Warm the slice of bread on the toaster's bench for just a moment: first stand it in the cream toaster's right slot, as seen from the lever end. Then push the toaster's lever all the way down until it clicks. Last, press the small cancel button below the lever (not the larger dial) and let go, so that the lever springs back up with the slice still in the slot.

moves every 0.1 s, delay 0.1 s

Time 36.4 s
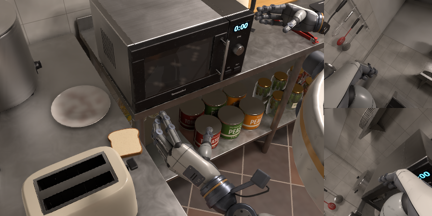C546 R583625463412501453453497588096t515488623i521606624m504606625r487607622l472604602e670672424 L514631362497503600592540502096t515512623i521394624m504394625r487393622l472396602e601642299

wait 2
Li501500500r500511501l500502501
Li502500500m501500500r500542494l502524507
Li502500500m502500500r502563467l506554496
Lr503549448l507560468
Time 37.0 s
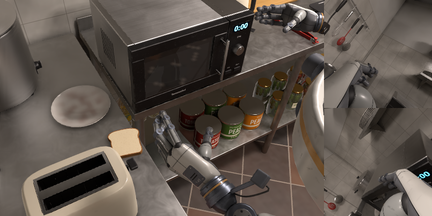C546 R583625463412501453453497588096t515488623i521606624m504606625r487607622l472604602e670672424 L514631362497503600592540502096t515512623i523395624m505394625r488439612l474425609e601642299

Ll505537455
Lr501503481l501510466
Ll500500486
Lr500500498l500498495
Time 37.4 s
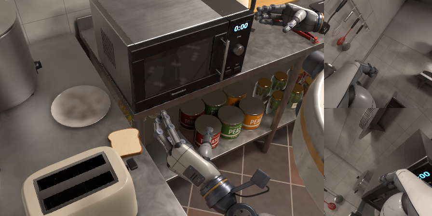C546 R583625463412501453453497588096t515488623i521606624m504606625r487607622l472604602e670672424 L514631362497503600592540502096t515512623i523394624m506394625r490461570l478462563e601642299

L497502501500499501500r500499496l500499497
L493506503499497502500
L487512507499494503500r500500498
L480518511498491505500r500500499
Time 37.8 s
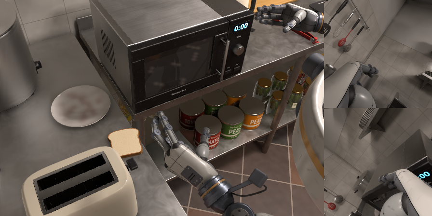C546 R583625463412501453453497588096t515488623i521606624m504606625r487607622l472604602e670672424 L512633363493504600591542504096t515512623i523394624m506394625r490460567l478461560e600644299

L473524516496488507500
L469528521494487507500
L469530527492487507500
L470530532490487507500
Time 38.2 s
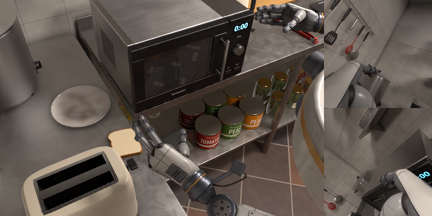C546 R583625463412501453453497588096t515488623i521606624m504606625r487607622l472604602e670672424 L497646373473510596583553518096t515512623i523394624m506394625r490460566l478461560e592659309

L472527536488488506500
L474525539487490506500t500499500i500501500m500501500
L476523541486491505500t500495501i500505501m500505500
L478522542484492504500t500494501i500505501m500506500
